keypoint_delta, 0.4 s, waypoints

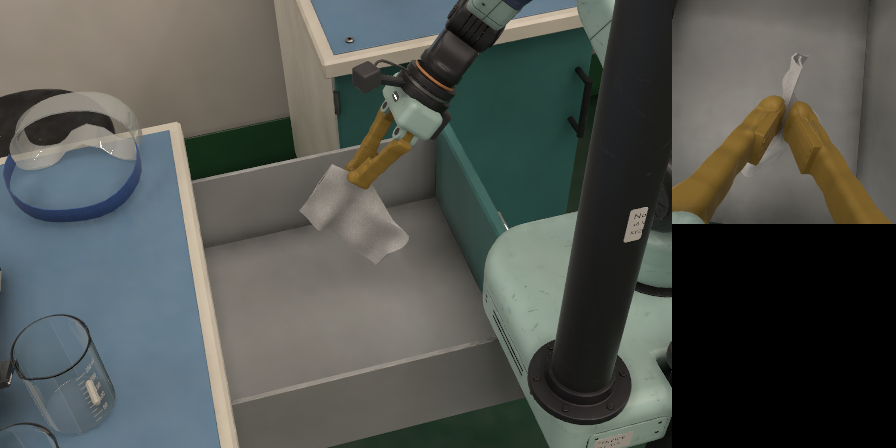R -22 693 775, -62 75 -23, -18 15 97, 2. Camera 889, -5 71 70, 100 7 0

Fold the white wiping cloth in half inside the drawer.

R507508510476481505475479514
